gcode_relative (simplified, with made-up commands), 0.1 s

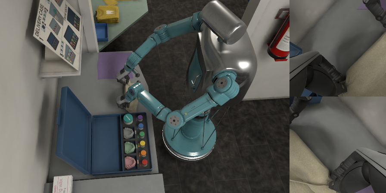R 543 -79 28, -20 -2 -98, 97 9 -21, 1, tips 14 36 124, 21 50 126, 4 54 125. L 541 100 27, -21 2 -98, -97 8 21, 1, tips 15 -35 125, 21 -51 126, 5 -52 125. Base. Camera 523 939 1454, -6 -54 -84, -100 6 4

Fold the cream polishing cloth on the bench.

T1 G91 G1 X0.6 Y0.3 Z0.5 A0.0 B0.0 C0.0 S22.5
T1 M100 (thumb) -0.5 -10.4 1.0
T1 M100 (index) 0.0 10.8 0.6
T1 M100 (middle) 0.0 6.3 0.4
T2 G91 G1 X0.5 Y-0.2 Z0.6 A0.0 B0.0 C0.0 S21.7
T2 M100 (thumb) 0.0 10.5 0.5
T2 M100 (index) 0.0 -11.1 0.0
T2 M100 (middle) 0.4 -9.8 0.0
